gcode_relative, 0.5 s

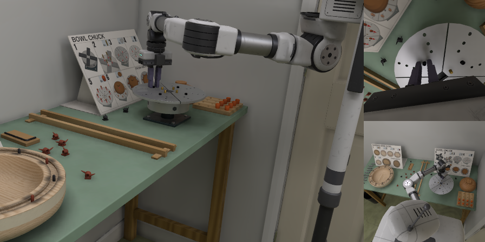R 779 -4 120, 0 0 -100, -56 -83 0, 15. Base. Camera 92 1239 468, 39 -86 -32, -90 -44 8

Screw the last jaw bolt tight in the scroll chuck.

G91 G1 X0.0 Y0.3 Z0.2 A0.0 B0.0 C37.7 S15.0
